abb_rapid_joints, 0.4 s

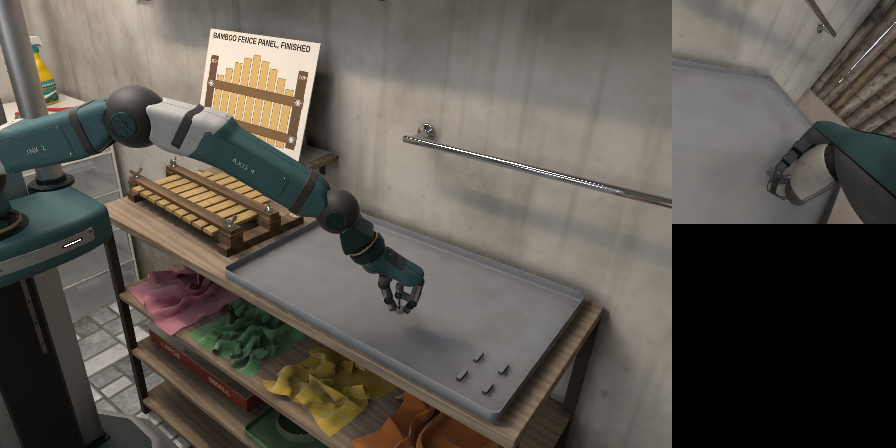R joints -36 64 57 21 13, 669 462 57, -6 12 -99, 91 42 0, 4, tips 15 33 124, 16 58 126, 7 45 63. Torso joints 618. Base. Camera 1109 -236 650, -58 67 -46, 76 65 0
MoveAbsJ [-35.5,64.5,56.8,21.2,13.1], vmax, fine, tool0;
g_MoveTo 3.8;
Set_thumb [15.1,32.5,124.3];
Set_index [15.8,57.9,125.6];
Set_middle [6.8,44.8,62.9];
Set_torso [618.4];
Set_base [0.0,0.0,0.0];

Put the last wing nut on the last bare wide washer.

MoveAbsJ [-35.5,64.7,56.6,21.2,13.1], vmax, fine, tool0;
g_MoveTo 0.2;
Set_thumb [16.5,40.6,122.1];
Set_index [16.9,49.7,123.1];
Set_middle [6.8,44.8,62.8];
Set_base [-119.9,-0.4,0.4];
